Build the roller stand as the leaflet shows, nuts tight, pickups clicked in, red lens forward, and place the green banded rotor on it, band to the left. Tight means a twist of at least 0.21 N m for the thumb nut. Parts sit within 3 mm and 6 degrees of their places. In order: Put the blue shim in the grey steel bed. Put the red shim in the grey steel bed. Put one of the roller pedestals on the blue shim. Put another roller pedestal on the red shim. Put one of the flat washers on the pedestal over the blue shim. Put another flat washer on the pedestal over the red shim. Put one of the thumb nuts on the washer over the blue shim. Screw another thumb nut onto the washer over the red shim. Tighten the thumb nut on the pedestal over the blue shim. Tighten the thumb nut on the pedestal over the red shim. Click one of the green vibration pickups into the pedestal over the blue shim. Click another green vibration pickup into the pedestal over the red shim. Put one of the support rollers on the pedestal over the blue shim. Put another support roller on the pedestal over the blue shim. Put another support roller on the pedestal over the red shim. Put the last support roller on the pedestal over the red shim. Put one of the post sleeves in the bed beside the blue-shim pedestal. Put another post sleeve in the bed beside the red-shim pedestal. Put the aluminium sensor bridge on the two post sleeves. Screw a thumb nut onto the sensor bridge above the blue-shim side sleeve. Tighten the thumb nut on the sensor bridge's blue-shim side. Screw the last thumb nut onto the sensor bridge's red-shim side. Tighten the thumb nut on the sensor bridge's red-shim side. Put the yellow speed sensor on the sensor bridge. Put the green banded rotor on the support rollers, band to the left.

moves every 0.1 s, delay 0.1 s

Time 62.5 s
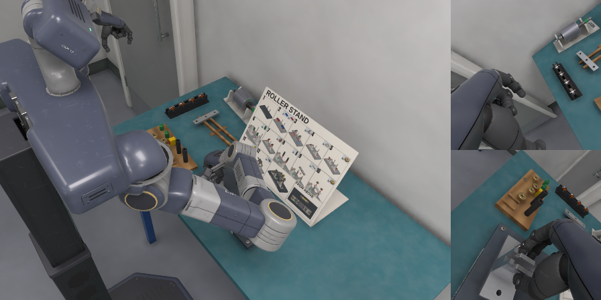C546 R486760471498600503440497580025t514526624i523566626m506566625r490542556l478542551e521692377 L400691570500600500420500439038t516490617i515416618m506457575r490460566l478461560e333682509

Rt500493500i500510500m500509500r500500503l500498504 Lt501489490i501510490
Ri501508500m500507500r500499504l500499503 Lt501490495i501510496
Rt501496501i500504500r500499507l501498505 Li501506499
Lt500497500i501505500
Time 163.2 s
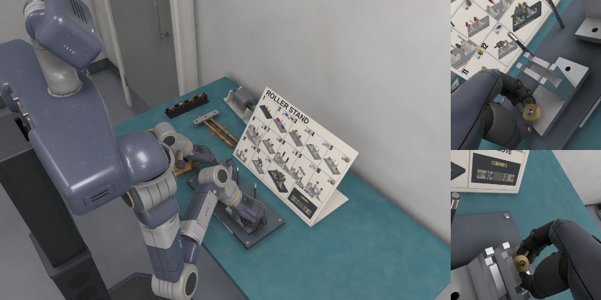C546 R516769431500600499598499478017t510532623i524565625m506563625r490543556l478541551e464732364 L477770483501600501403501476015t508465622i526432627m506437625r490457556l478458551e381732446

R500499502501493500500t500499500i500501500m500501500 Lt502491497
R501498502501477500500t500498500i500502500m500502500e520487473 Lt502492498i498509498m500506498
R500499501500460500500t501498500i500504500m500504500 Lt503494499
R499500500500451501500t502498500i500505500m500504500 Lt503495499m500506498
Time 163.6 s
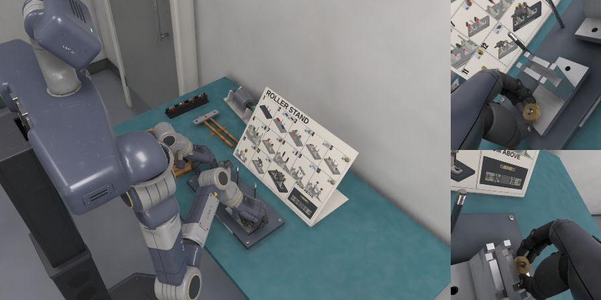C546 R517769432501600499600499502023t507528624i524567625m506565625r490543556l478541551e473725352 L477770483501600501403501476015t508464622i526432627m506437625r490457556l478458551e381731447

R498500499500447501500t504495500m500505500r500499502l500499503 Lt503496499
R498499498501445501500t506495500r500498506 Lt503497499i498508498m500505498
R498499498501446501500t506496500i499500500r500499504l501497504e555432472 Lt503498499m500504498
R499498499501461500500t503499501r501497504l501499504e540449488 Ll500500501
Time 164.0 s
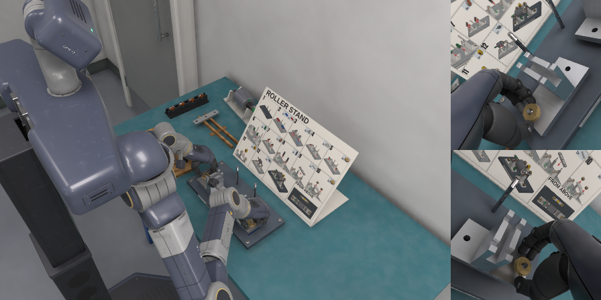C546 R516769432500600499569501573033t513523624i524571625m506570625r490541560l478540554e494701334 L477770483501600501403501476016t509466623i526432627m506437625r490457556l478458551e381732447

R500497500502483500500r500498504l501499504 Lt503493498i498510498m500506498
Rl500501503 Lt503486496i498512497m500509497r500500501
Rr500500502l500500502 Lt504480493i497515496m500512495
Rr500501502
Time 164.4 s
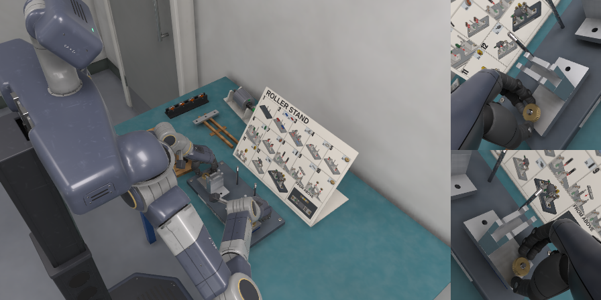C546 R517769432500600500549500587033t515523625i523571625m506570625r490539564l478539558e498695333 L477770483501600501403501476015t509465622i526432627m506437625r490457556l478458551e381731446

Lt504485495m499510496r500500499
Lt504488496i497513496m499509496l500500499
R498499498 Lt504490497i498512497m500508497
Lt504492498i498511498m500507497
Lt503493498i498510498
